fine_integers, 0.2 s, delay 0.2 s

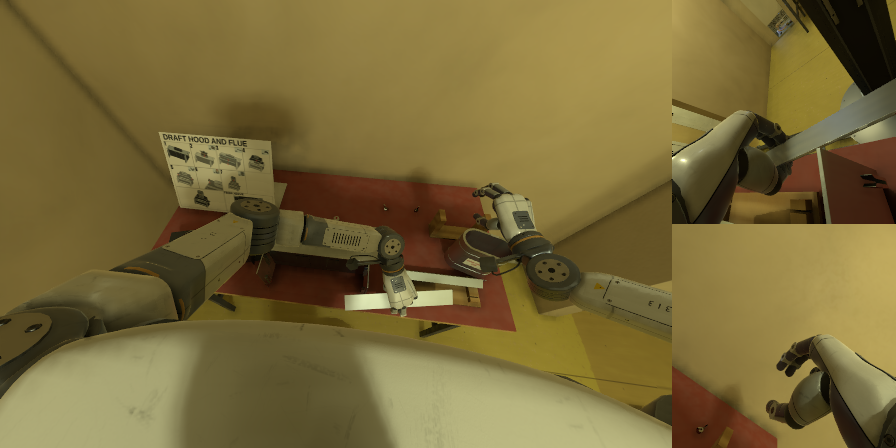R 508 -311 317, 70 12 -70, 69 12 71, 41, tips 15 19 124, 24 75 126, 6 74 125, -10 40 66, -21 40 59. L 304 -144 77, 3 -17 -98, 93 37 -4, 0, tips 16 -45 119, 25 -59 124, 6 -61 124, -10 -43 55, -22 -42 51. Base. Camera 119 9 776, 53 7 -85, 13 -99 0
50819,-31107,31682,16180,19265,7988,4090,1512,1869,12438,2363,7472,12552,619,7447,12542,-959,4024,6592,-2097,3952,5930,30352,-14366,7747,16913,24953,-1897,0,1603,-4515,11854,2483,-5879,12415,630,-6056,12393,-1016,-4282,5549,-2195,-4216,5054,0,0,0

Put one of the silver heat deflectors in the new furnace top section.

50803,-31093,31691,16178,19265,7988,9358,1506,-1055,12340,2161,10381,12467,414,10172,12651,-1307,7909,12029,-2381,6300,10302,30344,-14350,7783,16911,24951,-1907,0,1914,-5958,11277,2084,-4378,11866,555,-4908,11788,-1026,-4283,5549,-2154,-4216,5046,0,1,0
